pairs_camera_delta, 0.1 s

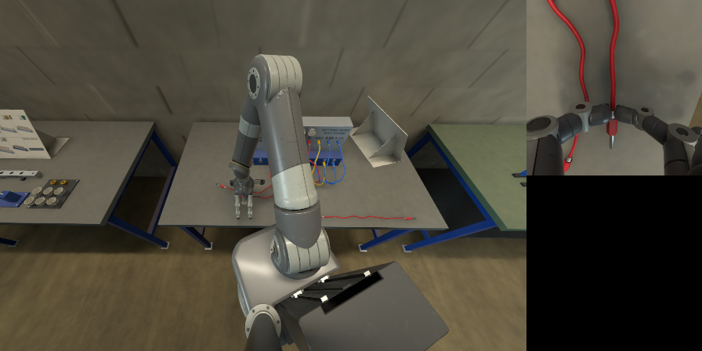R -94 117 955, 0 59 81, 0 81 -59, 1, tips 0 -15 158, 30 117 163, 0 10 161, -30 117 163. Base. Head -24 56. Camera 1698, 0 -55 -83

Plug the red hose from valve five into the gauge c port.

position x=+3 y=-7 z=-3 rotation rx=+0.0 ry=+1.1 rz=+1.7 grip=-1 thumb thumb_x=+0 thumb_y=+4 thumb_z=-2 index index_x=+0 index_y=+0 index_z=+0 middle middle_x=+0 middle_y=-7 middle_z=-4 ring ring_x=+0 ring_y=+0 ring_z=+0
